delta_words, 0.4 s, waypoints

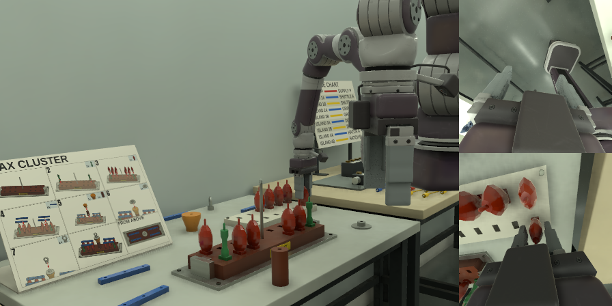R 238 341 1595, -1 100 0, 68 1 74, 37. L 202 128 628, -1 100 1, 3 -1 100, 94. Base. Camera 1222, 0 12 99, 100 3 0

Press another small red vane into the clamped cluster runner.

R right 1 tipaway 0 close 37 L right 0
